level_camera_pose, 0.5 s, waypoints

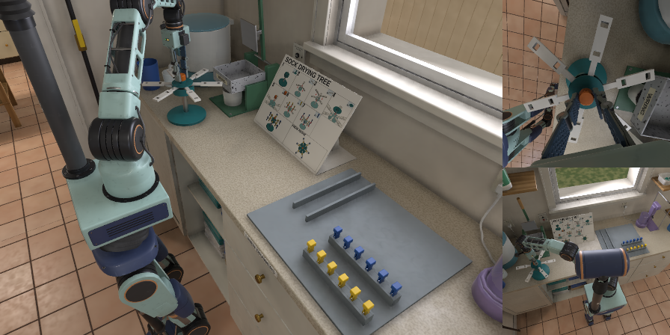R -285 596 1332, 0 100 0, 52 0 85, 31. Base. Camera 793, 0 63 78, 100 0 0
R429649583500600500552500585031 B500500500

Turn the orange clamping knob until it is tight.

R429649583500600500579500562027
